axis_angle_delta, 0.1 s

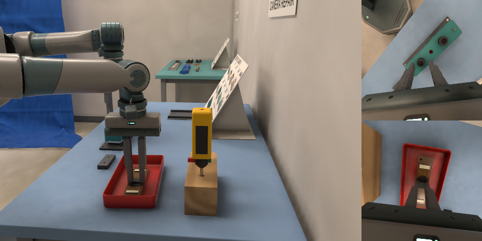R 645 -470 27, 0 0 -100, -99 13 0, 19. L 567 -137 113, 0 0 -100, 75 66 0, 44. Camera 695 -1205 402, 8 95 -30, 100 -9 0

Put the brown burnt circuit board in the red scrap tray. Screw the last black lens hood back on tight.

right position: -0.1 0.0 -0.7; rotation: 0.20 -0.98 -0.09 0.2; gripper: 0.0
left position: 0.5 3.8 5.0
